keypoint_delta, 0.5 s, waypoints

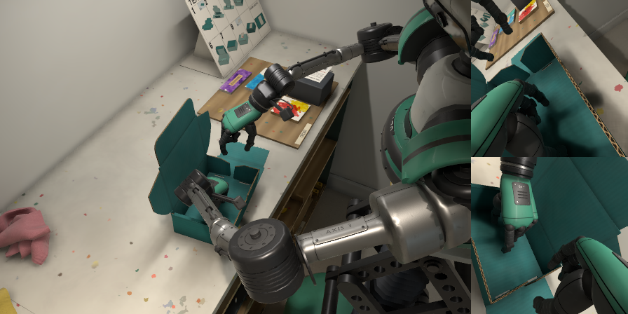R 21 792 845, -3 100 0, -95 -3 -31, 30, tips 15 16 124, 15 77 125, 6 44 74, -10 40 66, -21 39 59. L -26 891 712, -1 100 0, -35 0 -94, 43, tips 14 -8 123, 15 -89 124, 6 -43 74, -10 -40 66, -21 -39 60. Base. Camera 906, 2 70 72, 100 -2 0

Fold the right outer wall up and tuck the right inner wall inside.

R508499527492500514503498475t500499500i500501500m500500500r500500500l500500500 L500517497505499508495502480t499494500i501512501m500500500r500500500l501500500 B500500500
